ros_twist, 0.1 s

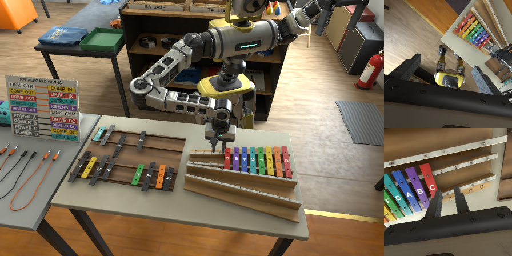R 368 -226 92, 0 0 -100, -47 -88 0, 26. L 385 122 537, 0 0 -100, 0 -100 0, 110. Base. Camera 944 -542 852, -67 24 -70, 34 94 0

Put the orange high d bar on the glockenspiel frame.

right_twist: {linear: {x: -0.032, y: -0.219, z: 0.004}, angular: {x: -0.01, y: -0.01, z: 0.09}}
right_gripper: {position: 0.027}
left_twist: {linear: {x: 0.000, y: 0.000, z: 0.000}, angular: {x: 0.00, y: 0.00, z: 0.00}}
left_gripper: {position: 0.110}
cmd_vel: {linear: {x: 0.000, y: 0.000}, angular: {z: 0.00}}
